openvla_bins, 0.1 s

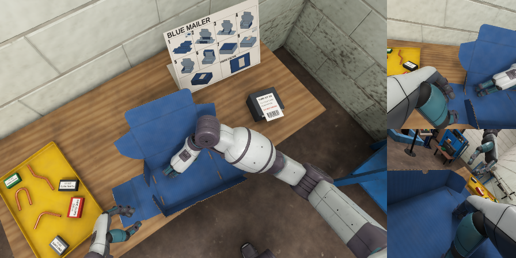R -43 139 963, -8 19 98, -75 64 -18, 119, tips 23 -14 152, 30 130 153, 5 130 155. L -206 303 788, 60 2 80, 60 65 -46, 29, tips 21 -33 153, 30 -83 154, 6 -83 154. Base. Camera 978, 0 -33 -94

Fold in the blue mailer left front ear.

126 126 129 128 126 120 255 128 128 128 128 128 128 128 128 128 129 130 126 138 127 139 77 128 130 128 128 125 128 128 125 128 128 128 128
